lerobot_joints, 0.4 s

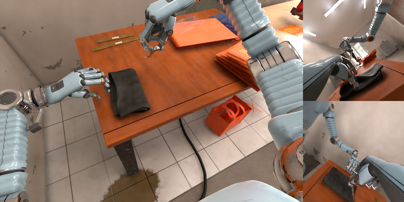R joints 56 58 -2 84 106 -101 -52, 545 -225 211, 0 0 -100, 10 100 0, 0, tips 18 75 126, 17 103 127, 6 63 81, -10 65 58, -22 62 51. L joints 45 17 0 71 98 -82 -76, 571 -21 65, 1 -57 -82, -3 82 -57, 31, tips 16 -65 127, 25 -113 127, 6 -113 127, -11 -114 122, -28 -117 106. Torso joints 247. Camera 168 -32 476, 56 -26 -79, -43 -90 0
{"right_j1.pos": 55.6, "right_j2.pos": 58.2, "right_j3.pos": -2.4, "right_j4.pos": 83.8, "right_j5.pos": 105.8, "right_j6.pos": -100.6, "right_j7.pos": -52.2, "right_grip.pos": 0, "right_thumb_x.pos": 18.2, "right_thumb_y.pos": 74.9, "right_thumb_z.pos": 126.5, "right_index_x.pos": 16.8, "right_index_y.pos": 102.9, "right_index_z.pos": 127.2, "right_middle_x.pos": 6.3, "right_middle_y.pos": 62.8, "right_middle_z.pos": 80.7, "right_ring_x.pos": -10.0, "right_ring_y.pos": 64.5, "right_ring_z.pos": 57.6, "right_little_x.pos": -21.9, "right_little_y.pos": 62.3, "right_little_z.pos": 50.8, "left_j1.pos": 45.0, "left_j2.pos": 16.8, "left_j3.pos": -0.2, "left_j4.pos": 71.5, "left_j5.pos": 98.0, "left_j6.pos": -82.0, "left_j7.pos": -76.1, "left_grip.pos": 29, "left_thumb_x.pos": 16.1, "left_thumb_y.pos": -65.0, "left_thumb_z.pos": 126.6, "left_index_x.pos": 24.6, "left_index_y.pos": -113.1, "left_index_z.pos": 127.1, "left_middle_x.pos": 6.4, "left_middle_y.pos": -112.5, "left_middle_z.pos": 127.0, "left_ring_x.pos": -11.2, "left_ring_y.pos": -114.0, "left_ring_z.pos": 122.4, "left_little_x.pos": -27.7, "left_little_y.pos": -116.8, "left_little_z.pos": 106.0, "t1.pos": 246.9}

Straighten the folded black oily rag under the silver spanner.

{"right_j1.pos": 55.5, "right_j2.pos": 58.2, "right_j3.pos": -2.3, "right_j4.pos": 83.9, "right_j5.pos": 105.8, "right_j6.pos": -100.6, "right_j7.pos": -52.2, "right_grip.pos": 0, "right_thumb_x.pos": 18.0, "right_thumb_y.pos": 94.5, "right_thumb_z.pos": 117.6, "right_index_x.pos": 21.7, "right_index_y.pos": 76.6, "right_index_z.pos": 118.7, "right_middle_x.pos": 7.4, "right_middle_y.pos": 62.6, "right_middle_z.pos": 76.1, "right_ring_x.pos": -10.4, "right_ring_y.pos": 65.0, "right_ring_z.pos": 57.4, "right_little_x.pos": -21.0, "right_little_y.pos": 61.8, "right_little_z.pos": 51.3, "left_j1.pos": 45.8, "left_j2.pos": 15.3, "left_j3.pos": -1.2, "left_j4.pos": 70.7, "left_j5.pos": 96.9, "left_j6.pos": -80.5, "left_j7.pos": -76.2, "left_grip.pos": 29, "left_thumb_x.pos": 16.3, "left_thumb_y.pos": -65.2, "left_thumb_z.pos": 126.1, "left_index_x.pos": 24.6, "left_index_y.pos": -113.3, "left_index_z.pos": 127.2, "left_middle_x.pos": 6.4, "left_middle_y.pos": -112.2, "left_middle_z.pos": 127.3, "left_ring_x.pos": -11.2, "left_ring_y.pos": -114.2, "left_ring_z.pos": 122.4, "left_little_x.pos": -27.6, "left_little_y.pos": -116.8, "left_little_z.pos": 106.0, "t1.pos": 246.9}
